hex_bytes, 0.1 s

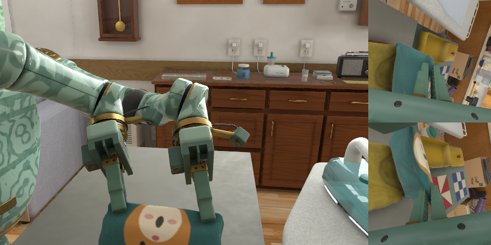R -97 275 434, 25 58 -77, -6 -79 -61, 7. L 34 282 421, 14 61 -78, -5 -78 -62, 6. Base. Camera 487, 0 31 95, 100 0 0

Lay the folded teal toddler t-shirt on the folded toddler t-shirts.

8097BB7E0800800800F688047B87E3800800800F2A800800800
